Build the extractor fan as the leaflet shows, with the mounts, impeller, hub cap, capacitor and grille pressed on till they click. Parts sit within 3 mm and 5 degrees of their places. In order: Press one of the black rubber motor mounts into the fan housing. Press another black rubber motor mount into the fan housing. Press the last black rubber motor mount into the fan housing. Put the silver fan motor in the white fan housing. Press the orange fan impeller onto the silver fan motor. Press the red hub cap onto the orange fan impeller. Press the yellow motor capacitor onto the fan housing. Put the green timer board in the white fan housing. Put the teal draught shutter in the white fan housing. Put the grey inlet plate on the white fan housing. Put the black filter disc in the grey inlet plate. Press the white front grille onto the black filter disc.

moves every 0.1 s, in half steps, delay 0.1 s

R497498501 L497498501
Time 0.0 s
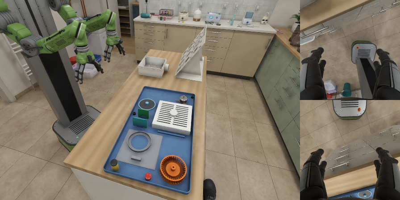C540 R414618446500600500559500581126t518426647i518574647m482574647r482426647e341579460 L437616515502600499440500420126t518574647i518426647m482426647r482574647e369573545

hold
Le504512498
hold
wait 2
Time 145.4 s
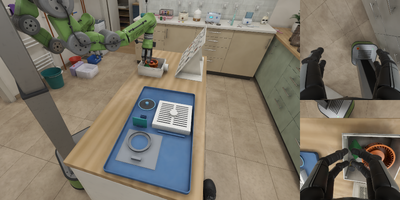C540 R497619499492599485520516597005t518489647i518510646m482510646r482489646e446569455 L388629553501600502567500425126t518574647i518426647m482426647r482574647e346591494

R492498497501506487500t500491500i500509500m500510500r500491500
R484496495503514476500t500486500i500514500m500515500r500486500
R481494493505518470500t500484500i500517501m500517501r500483501
R483496494503518469500t500483500i500519501m500518501r500482501
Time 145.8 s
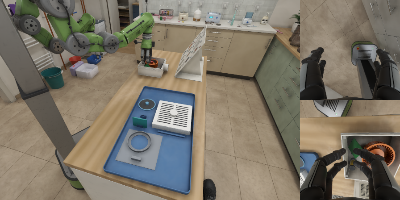C540 R496619499502599486527512595027t518478647i518520646m482521646r482479646e440574451 L389629554501600502567500425126t518574647i518426647m482426647r482574647e346591494

R483496496503518469500t500483500i500519500m500519500r500481500
R483498496503520469500t500484500i500517500m500517500r500483500
R483496496505518470500
R482496495505518470500
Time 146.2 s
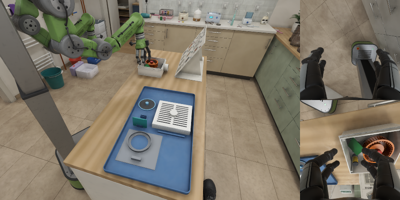C540 R493618498523597487542502591070t518457647i518542647m482542647r482458647e432581447 L388629554501600502567500425126t518574647i518426647m482426647r482574647e346591494

R482496495503518469500
R482498495503518469500
R483504496503516473500
R486510496504512479500
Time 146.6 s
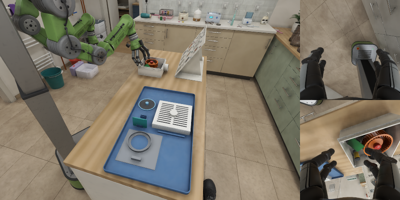C540 R489617497541590486552489585076t518454647i518545647m482545647r482455647e425586444 L388629554501600502567500425126t518574647i518426647m482426647r482574647e346591494

R490520496501508487500
R495528497
R501532498
R499530497
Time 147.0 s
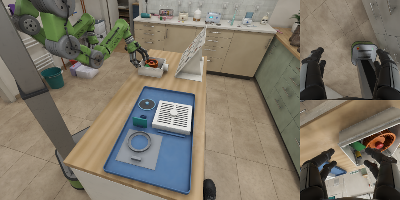C540 R488621497548586485555484582076t518454647i518545647m482545647r482455647e423589442 L388629554501600502567500425126t518574647i518426647m482426647r482574647e346591494

R499520497
hold
hold
hold
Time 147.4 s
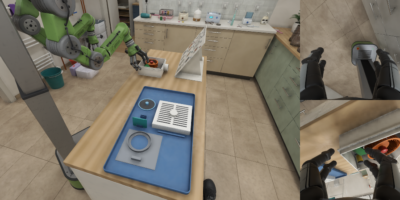C540 R488625497548587485555484582076t518454647i518545647m482545647r482455647e423590441 L389629554501600502567500425126t518574647i518426647m482426647r482574647e346591494

R498506496502500501500e502514501
R497514498e499518497
R497518498e498514496
R498514499e498504496
